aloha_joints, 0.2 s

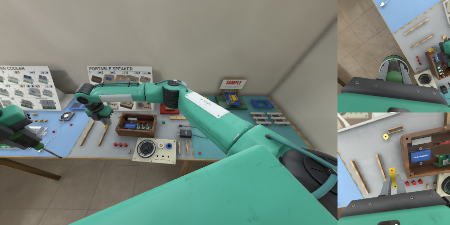R joints 79 -8 -87 64 78 -89 -84, 599 171 96, 0 0 -100, -42 -91 0, 15. L joints 91 71 -74 126 98 -104 82, 446 344 272, 3 2 -100, 45 -89 -1, 29. Torso joints 627. Base. Head -20 49. Camera 129 -24 613, 62 -23 -75, -34 -94 0
[1.584, 1.242, -1.290, 2.193, 1.709, -1.809, 1.433, 0.26, 1.387, -0.139, -1.515, 1.109, 1.366, -1.561, -1.466, 0.13, 0.627, 0.000, 0.000, 0.000, -0.351, 0.849]

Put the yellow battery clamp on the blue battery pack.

[1.585, 1.240, -1.290, 2.192, 1.709, -1.810, 1.434, 0.00, 1.412, -0.065, -1.486, 1.213, 1.386, -1.606, -1.442, 0.06, 0.627, 0.000, 0.000, 0.000, -0.352, 0.849]
